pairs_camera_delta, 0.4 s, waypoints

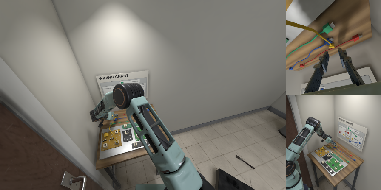R -259 182 863, 10 20 97, -99 -9 12, 34. Base. Camera 718, 0 -80 -60

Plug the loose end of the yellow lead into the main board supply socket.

position x=+3 y=+18 z=+21 rotation rx=-0.9 ry=-2.5 rz=-1.9 | base forward=+0 left=+0 turn_left=+0.0
